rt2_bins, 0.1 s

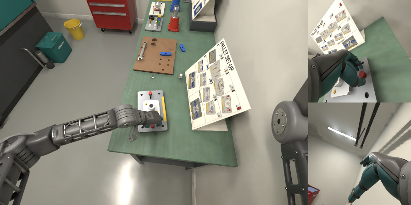R 604 -151 1692, 90 23 -37, 38 -1 92, 96, tips 15 -12 123, 21 106 124, 4 106 125, -13 107 122. L 460 41 952, 9 3 -100, -43 90 -1, 32, tips 15 -23 125, 24 -70 126, 6 -70 125, -10 -41 65. Base. Head 6 60. Camera 226 7 1598, 49 5 -87, 11 -99 0

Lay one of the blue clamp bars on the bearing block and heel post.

0 128 128 128 128 128 128 0 128 128 128 128 128 128 128 128 128 128 128 128 131 126 136 128 128 128 171 128 128 128 128 128 128 128 128 128 128 128 128 128 128 128 128 128
